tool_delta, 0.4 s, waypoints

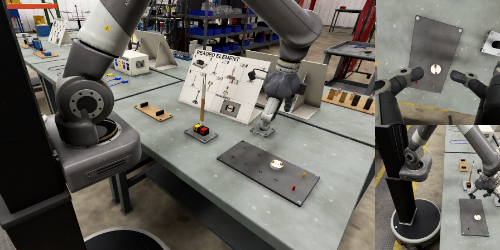R 272 344 627, -7 100 4, 54 0 84, 50, tips 0 -39 163, 30 121 160, 0 35 161, -30 125 157. Camera 504, 1 50 87, 100 -2 0

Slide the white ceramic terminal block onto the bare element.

R435499598501491488499t500500496i500501499m500501500r500499500
